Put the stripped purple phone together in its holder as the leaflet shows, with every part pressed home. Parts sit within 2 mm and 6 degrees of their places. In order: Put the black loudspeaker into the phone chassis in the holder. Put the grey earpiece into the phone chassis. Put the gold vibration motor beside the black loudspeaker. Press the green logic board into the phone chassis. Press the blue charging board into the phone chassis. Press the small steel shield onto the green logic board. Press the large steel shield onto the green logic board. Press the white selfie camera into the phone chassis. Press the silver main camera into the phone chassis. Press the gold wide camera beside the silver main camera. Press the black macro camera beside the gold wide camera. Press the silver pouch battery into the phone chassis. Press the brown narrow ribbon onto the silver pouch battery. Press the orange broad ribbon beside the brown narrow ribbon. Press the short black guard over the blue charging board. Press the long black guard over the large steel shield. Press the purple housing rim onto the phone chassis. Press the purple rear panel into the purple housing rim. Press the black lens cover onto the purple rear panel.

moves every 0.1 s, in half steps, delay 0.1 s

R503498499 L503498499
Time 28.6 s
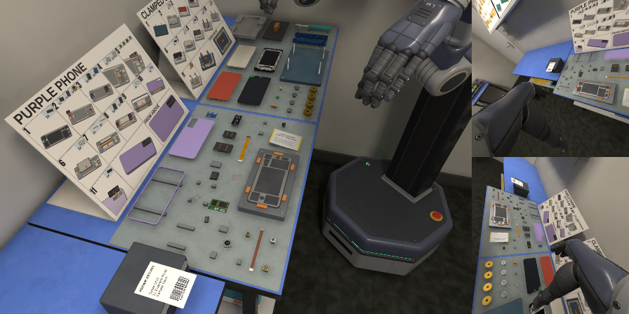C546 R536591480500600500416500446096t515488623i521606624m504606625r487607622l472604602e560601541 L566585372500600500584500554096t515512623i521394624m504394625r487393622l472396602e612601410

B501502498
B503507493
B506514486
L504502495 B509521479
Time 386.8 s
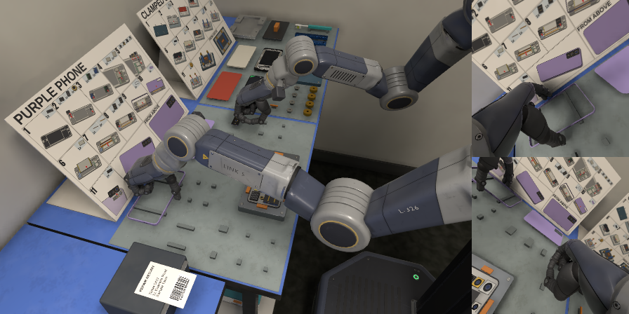C546 R510649426501600500405501530000t518539606i520550607m506544565r490542557l478541552e605629433 L453657374500600500595500470086t515504624i524403626m506403625r490460566l479461560e545617327

hold
hold
hold
L500498500t500494500i500504500m500505500
hold
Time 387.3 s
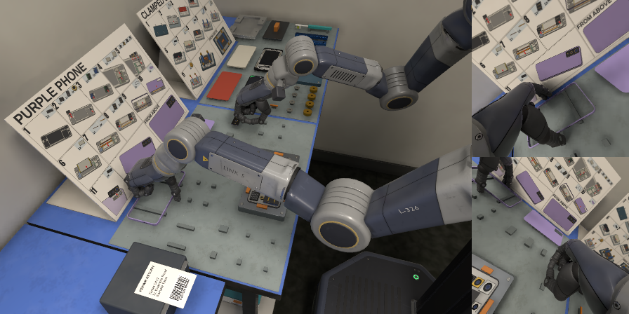C546 R510649426501600500405501530000t518539606i520550607m506544565r490542557l478541552e605629433 L453658374500600500595500470085t515503624i524403626m506403625r490460566l479461560e545617327

Lt500494500i500504500m500505500
Li500504500m500504500
Lt500496500i500501500m500502500
Lt500491501i500502500m500503500r500500498l500500498
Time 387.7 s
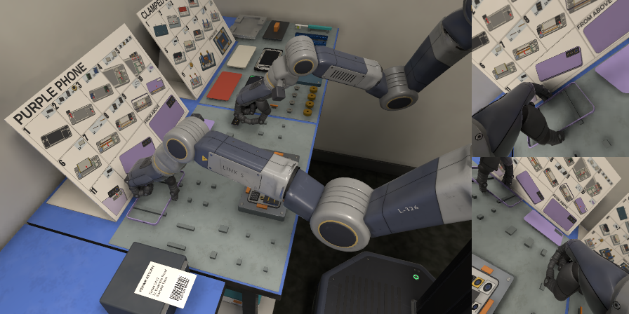C546 R510649426501600500405501530000t518539606i520550607m506544565r490542557l478541552e605629433 L453657375500600500595500470075t515498624i524408626m506408625r490460566l479461560e545617327

Lt500486501i500504501m500505500r500500497l501500497
Lt500488501
Lt500488500i500506501m500507500r500500497l501499497
Lt500489500r500500497
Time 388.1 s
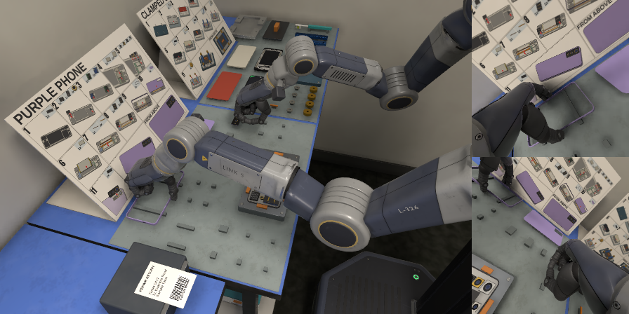C546 R510649426501600500405501530000t518539606i520550607m506544565r490542557l478541552e605629433 L453657375500600500595500470073t515495625i524407626m506408625r490460563l479461557e545617327

L501498498l500500498
L501496498i499506500r500500497l500500498
L503492499
L503486499t501489500r500499497l500499498
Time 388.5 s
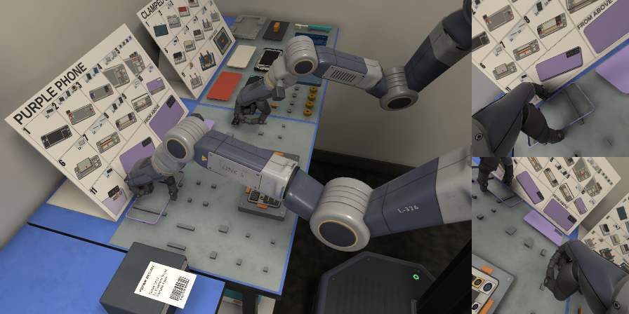C546 R510649426501600500405501530000t518539606i520550607m506544565r490542557l478541552e605629433 L452657374500600500595500470072t515496625i524408626m506408625r490460560l479460554e545617327

L504484500
L513478499
L525474496r500499498l500499498
L534476494
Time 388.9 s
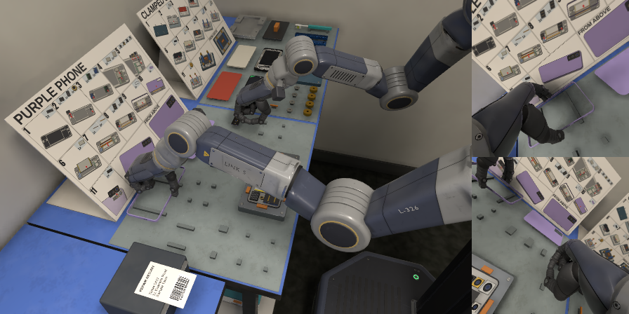C546 R510649426501600500405501530000t518539606i520550607m506544565r490542557l478541552e605629433 L454653374500600500595500470072t515496625i523408626m506408626r490459558l479459553e545617327

L541480494
L548486492498500499500t500488500r499498499
L553492490
L557494489
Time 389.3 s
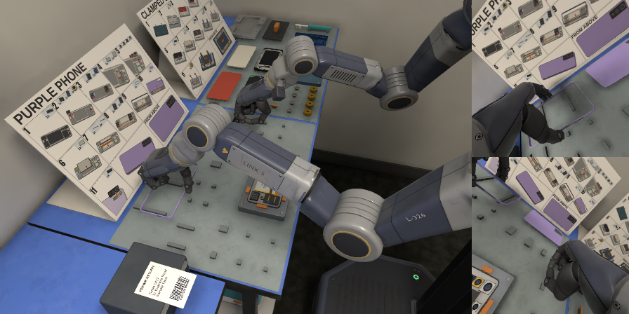C546 R510649426501600500405501530000t518539606i520550607m506544565r490542557l478541552e605629433 L464649373500600499595500470072t515496625i523408626m506408626r490457556l478458551e551622326

L559496490
L563496491
L567498491
L569500493
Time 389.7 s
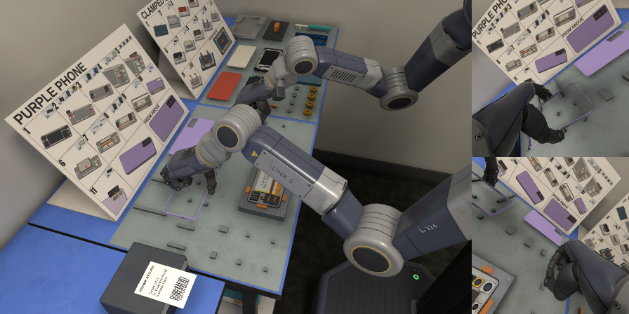C546 R510649426501600500405501530000t518539606i520550607m506544565r490542557l478541552e605629433 L477649371500600500595500470072t515496625i523408626m506408626r490457556l478458551e560628322

L569500498
L570498500
L570498502
L568500506
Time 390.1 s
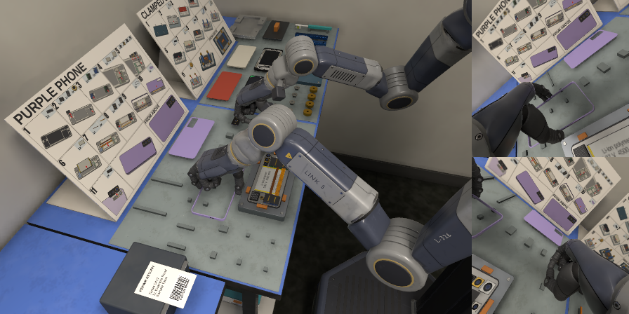C546 R510649426501600500405501530000t518539606i520550607m506544565r490542557l478541552e605629433 L492649371500600499595500470072t515496625i523408626m506408626r490457556l478458551e569633318

L567502510
L563502513
L559502513
L553502518
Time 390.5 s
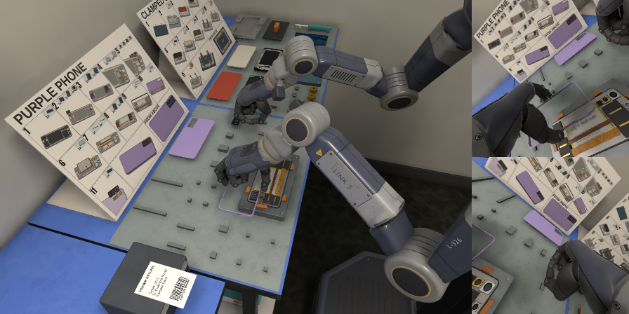C546 R510649426501600500405501530000t518539606i520550607m506544565r490542557l478541552e605629434 L507649374500600499595500470072t515496625i523408626m506408626r490457556l478458551e577635315

L550502521
L549504524
L544508525
L534510523
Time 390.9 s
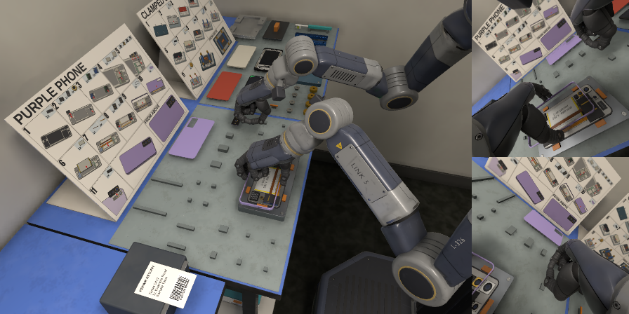C546 R510649426501600500405501530000t518539606i520550607m506544565r490542557l478541552e605629434 L517650379500600499595500470072t515496625i523408626m506408626r490457556l478458551e581636313

L522510521
L512506513
hold
hold
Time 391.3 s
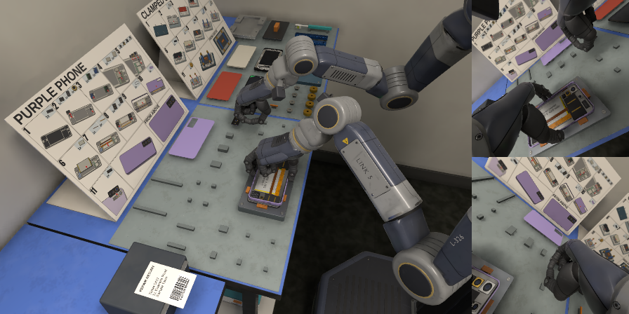C546 R510649426501600500405501530000t518539606i520550607m506544565r490542557l478541552e605629434 L521652383500600499595500470072t515496625i523408626m506408626r490457556l478458551e581636314

L501500498
hold
L499500497
L497500497502502501500
hold
L499500497
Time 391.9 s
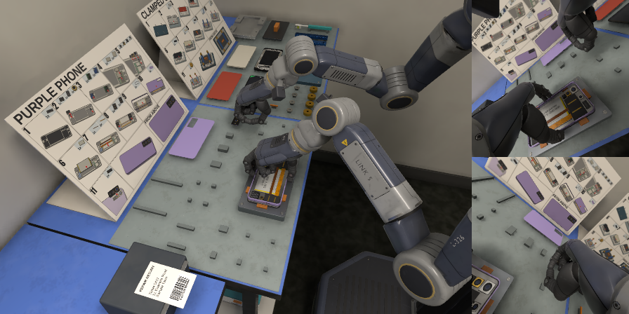C546 R510649426501600500405501530000t518539606i520550607m506544565r490542557l478541552e605629434 L521652382500600500595500469072t515496625i523408626m506408626r490457556l478458551e581636313

L501502498
L501502498
L501502498
L501502498
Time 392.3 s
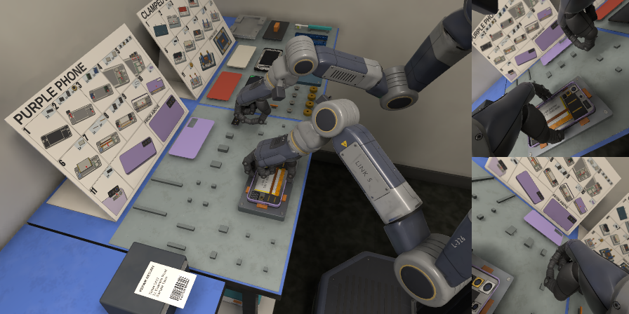C546 R510649426501600500405501530000t518539606i520550607m506544565r490542557l478541552e605629434 L521653382500600500595500469072t515496625i523408626m506408626r490457556l478458551e582636313

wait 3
L503500499
hold
L504502500
hold
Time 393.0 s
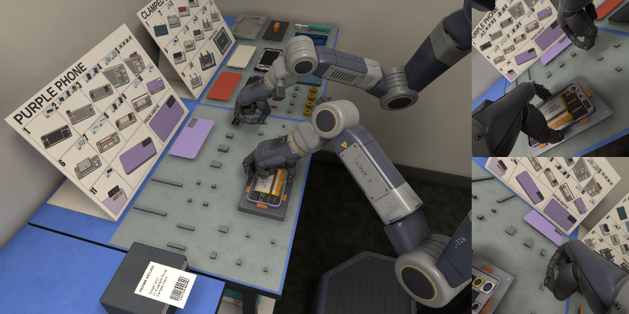C546 R510649426501600500405501530000t518539606i520550607m506544565r490542557l478541552e605629434 L521653382500600500595500469072t515496625i523408626m506408626r490457556l478458551e582636313

L502500501
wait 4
L501500498
hold
L501502498
hold
L503502497
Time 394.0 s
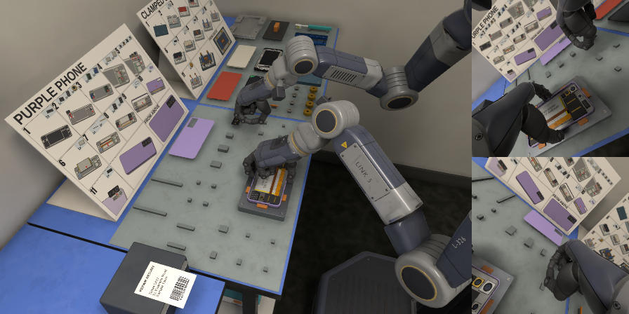C546 R510649426501600500405501530000t518539606i520550607m506544565r490542557l478541552e605629434 L521654383500600500595500469072t515496625i523408626m506409625r490457556l478458551e582636313

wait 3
L501500498
hold
L503500499501498498500t499489500i501505501
hold
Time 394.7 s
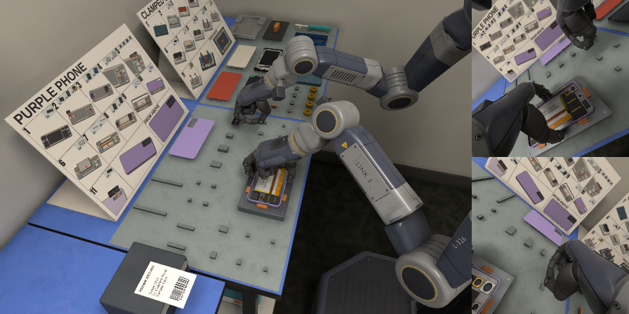C546 R510649426501600500405501530000t518539606i520550607m506544565r490542557l478541552e605629434 L521654383500600500595500469072t515496625i523408626m506408625r490457556l478458551e582636313

hold
hold
L501500498
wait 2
Lt500491500i500504500m499505500
Lt500497500i500501500m500502500
Lt500501500i500499500m500499500
Lt500502500i500498500m500498500
Li500498500m500498500
hold
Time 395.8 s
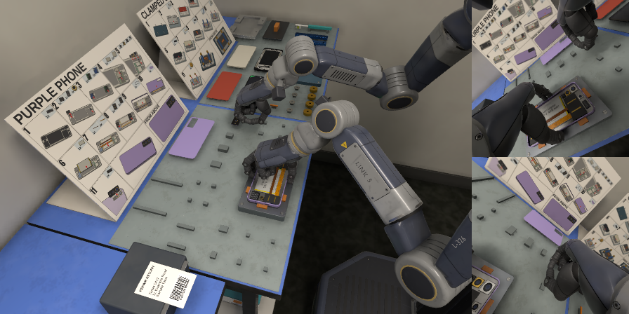C546 R510649426501600500405501530000t518539606i520550607m506544565r490542557l478541552e605629434 L521654382500600500595500470076t515498625i524406626m506407625r490457556l478458551e582636313

Lt500503500i500497500m500496500
Li500500501m500496500
Li500501500m500495500
hold
L501498498
L501494498
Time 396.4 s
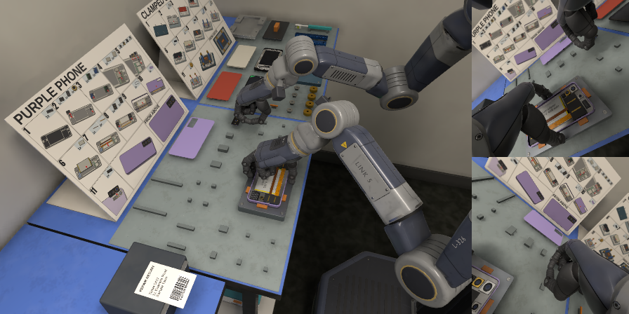C546 R510649426501600500405501530000t518539606i520550607m506544565r490542557l478541552e605629434 L521654382500600500595500470082t515501624i524406626m506402625r490457556l478458551e582636313

L501488498
L503484499t500502500i500498500m500501500r500502504l500502504
L502482501r500501503l500501503
L502488501i499498500r500502507l501502506
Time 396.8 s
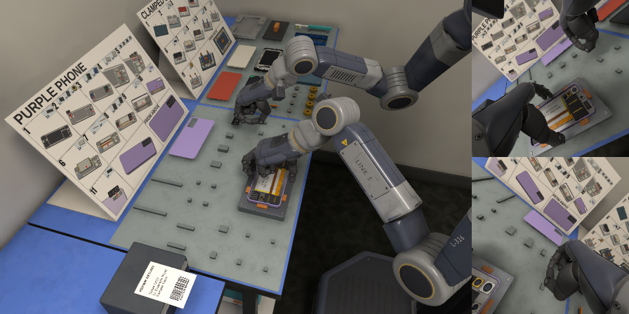C546 R510649426501600500405501530000t518539606i520550607m506544565r490542557l478541552e605629434 L521651382500600500595500470084t515502624i524405626m506402625r490458558l478459553e581636313

Lr500500504l500500503
Lr500500504l500500503
Li500499499r500500502l500500502
Lt501496500i500502499m500504500r500501503l501501503
L501498498t501488500i500510500m500512500
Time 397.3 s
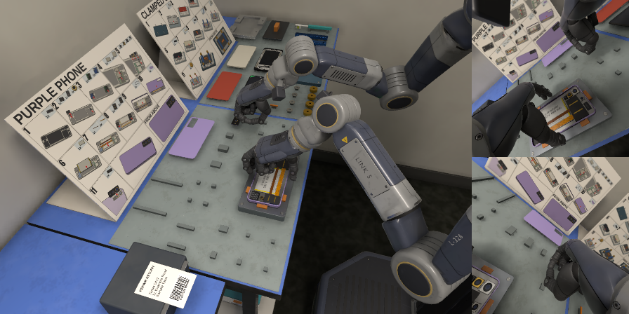C546 R510649426501600500405501530000t518539606i520550607m506544565r490542557l478541552e605629434 L521650383500600500595500470085t514503624i523403626m506402625r490459564l478460557e581636314

L499498497t500497500i500501500m500501500
Lt500495500i500504500m500503500r500500499l500500499
Li500503500m500504500r500500501l501500500
Lt500496500m500505500r500500501l501500500
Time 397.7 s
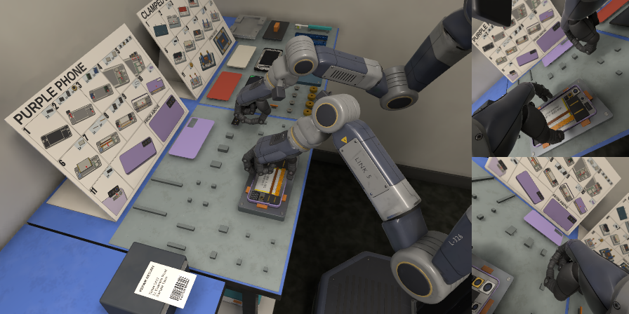C546 R510649426501600500405501530000t518539606i520550607m506544565r490542557l478541552e605629434 L521650382500600500595500470074t515497625i523408625m506407625r490460566l479461559e580636314

Lt500497500i500505500m500505500l500500501
Lt500497500i500502500m500501500r500500499
Lt500499500i500502500m500502500r501500500
Lt500497500i500501500m500502500r500500499l500500499
L501502498t500499500m500501500r500500501
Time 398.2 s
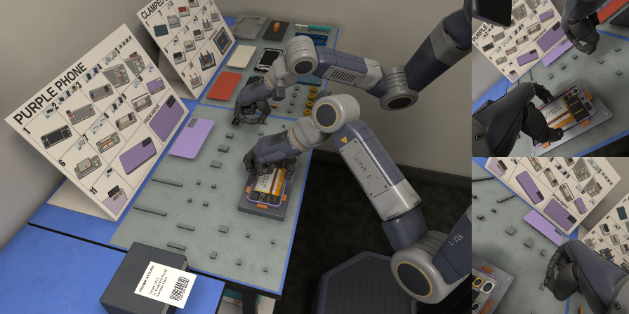C546 R510649426501600500405501530000t518539606i520550607m506544565r490542557l478541552e605629434 L521650382500600500595500470062t515492625i523414625m506414625r490460566l479461560e580636314

L501504498t500494500i500503500m500503500r500500499
Lt500501500i501500500m500499500r500500501l500500501
L503502499i500499500m500499500l500500501
L503502499m500499500
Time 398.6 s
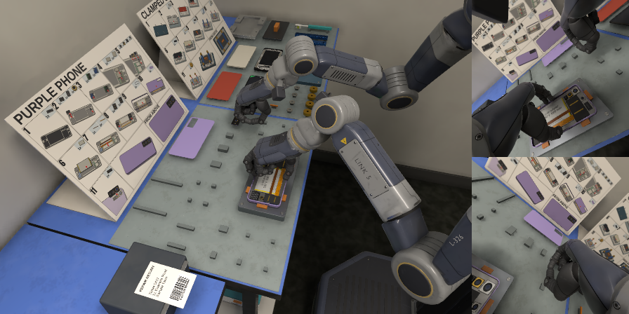C546 R510649426501600500405501530000t518539606i520550607m506544565r490542557l478541552e605629434 L520651382500600500595500470058t515489625i524416625m506415625r490460566l479461559e581636314

L503502499
hold
L501502498
Lr500500499
hold
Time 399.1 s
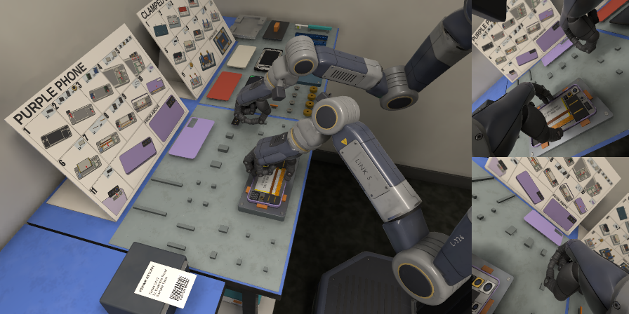C546 R510649426501600500405501530000t518539606i520550607m506544565r490542557l478541552e605629434 L520651382500600500595500470061t515491625i523415625m506415625r490460567l478461560e581636314

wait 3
L501502498
hold
hold
Lm500499501
hold
Lt500501499
Lm500499500
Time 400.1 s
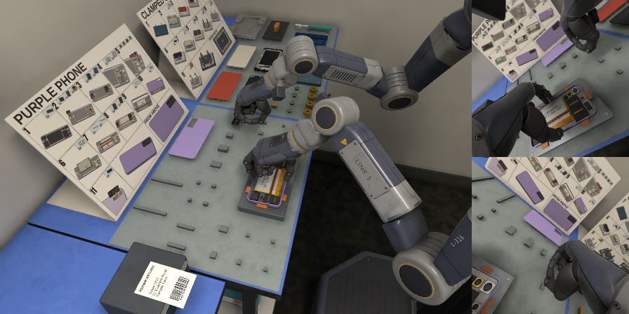C546 R510649426501600500405501530000t518539606i520550607m506544565r490542557l478541552e605629434 L520651382500600500595500470061t515492625i523415625m506415625r490460566l478461560e581636314

hold
hold
hold
L503506499499500502500t500500501
L503508499500500504500
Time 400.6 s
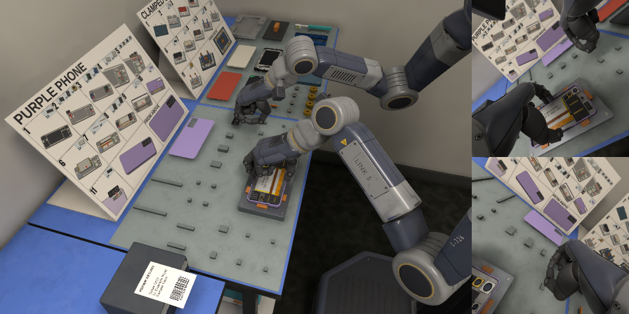C546 R510649426501600500405501530000t518539606i520550607m506544565r490542557l478541552e605629434 L520652382500600500595500470062t515492624i523415625m506415625r490460566l478461560e581636314

L503508497t500499501m500498501
L501508498
L501510498
L501510498499500497500
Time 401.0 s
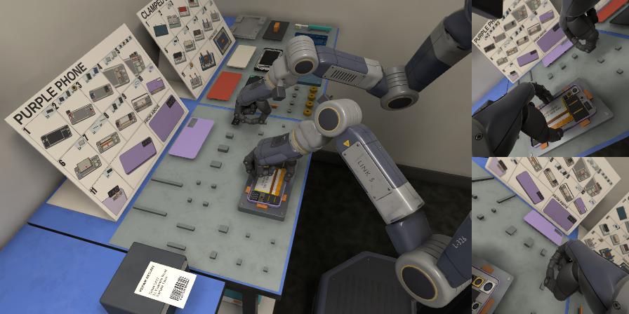C546 R510649426501600500405501530000t518539606i520550607m506544565r490542557l478541552e605629434 L520652382497600501595503470062t515492625i523415625m506415625r490460566l478461560e582636313

Lt500499500
L501512496m500497501
hold
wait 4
L501490496m500496502
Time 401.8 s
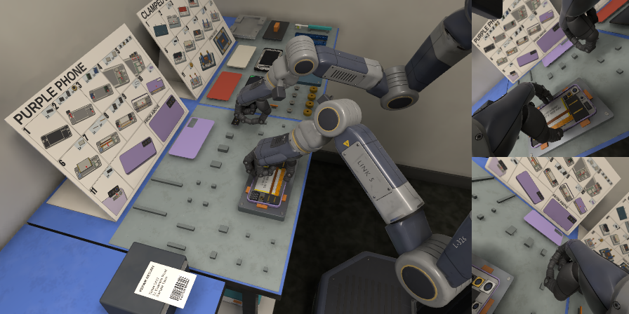C546 R510649426501600500405501530000t518539606i520550607m506544565r490542557l478541552e605629434 L520652382498600501595503470062t515492625i523415625m506415625r490460566l478461560e582636313

L498472493
L490464488m500499500
L482468479m500502499
L470476465m500503499
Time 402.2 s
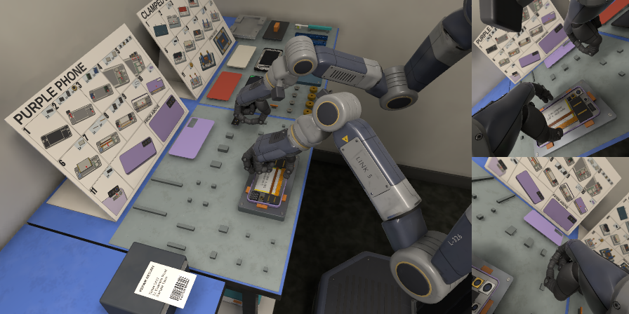C546 R510649426501600500405501530000t518539606i520550607m506544565r490542557l478541552e605629434 L519647381499600500595501470063t515491625i523415625m506412626r490460566l478461560e580636314

L455486454
L448492449501500498500
L448496449
L450500450
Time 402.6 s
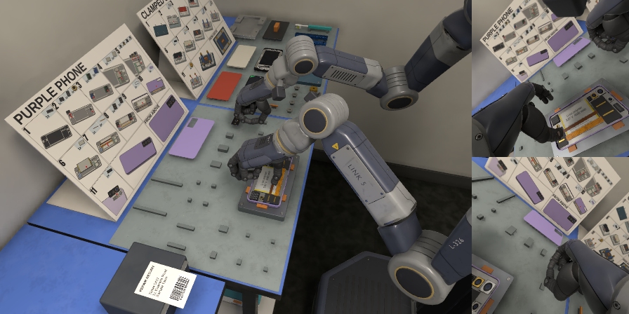C546 R510649426501600500405501530000t518539606i520550607m506544565r490542557l478541552e605629434 L510644372499600500595501470062t515491625i523415625m506414626r490460566l478461560e578636314

L452502450
L453502453498500499500
L455504456
L456506458
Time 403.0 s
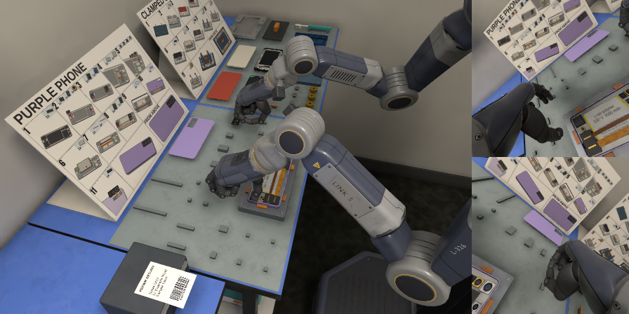C546 R510649426501600500405501530000t518539606i520550607m506544565r490542557l478541552e605629434 L499644361500600500595500470062t515491625i523415625m506414626r490460566l478461560e576635313

L459508461500500500500
L468510467
L472508471
L485504484
